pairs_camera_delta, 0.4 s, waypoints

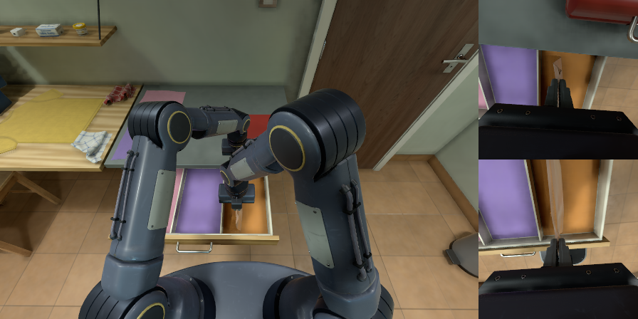R -8 166 727, 0 61 79, 100 0 0, 2. L -8 13 846, 0 61 79, 100 0 0, 3. Base. Head 0 52. Camera 1536, 0 -61 -79

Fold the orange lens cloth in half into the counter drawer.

R: position x=+29 y=+17 z=+21 rotation rx=+0.0 ry=+0.1 rz=+0.0 grip=-2 | L: position x=+29 y=+16 z=+21 rotation rx=+0.1 ry=+0.1 rz=+0.0 grip=-3 | base forward=+0 left=+0 turn_left=+0.0 | head pan=-0.1 tilt=+0.0
